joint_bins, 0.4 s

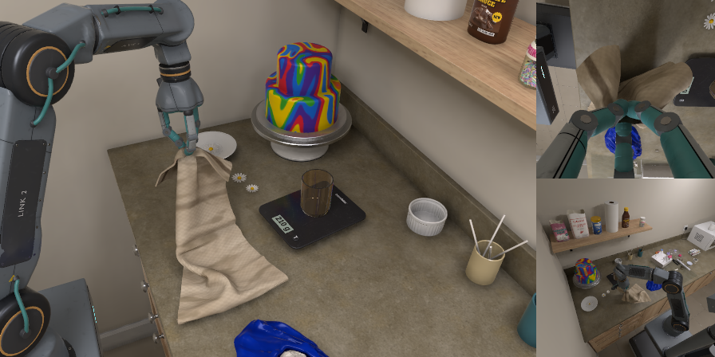R joints -38 21 85 -37 96 32, 447 255 237, 0 -18 -98, 93 -37 6, 0, tips 0 -4 148, 3 6 149, -11 4 147. Torso joints 530. Camera 253 -604 844, 32 71 -62, 92 -40 1

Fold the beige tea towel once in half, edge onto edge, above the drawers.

107 164 112 123 121 169 72 128 128 128 128 128 128 128 128 128 128
